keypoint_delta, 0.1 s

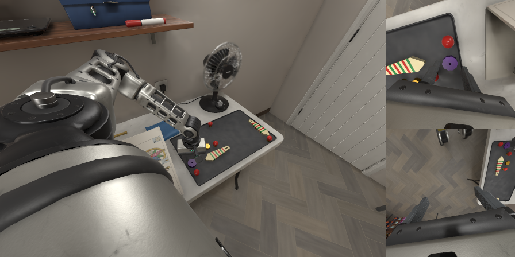R 338 133 57, 0 100 0, -66 0 75, 110. L -6 547 335, 0 100 0, -100 0 -8, 52. Base. Head 49 46. Camera 1334, 0 72 70, 100 0 0

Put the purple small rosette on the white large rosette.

R500500500 L502505503 B500500500 E500500
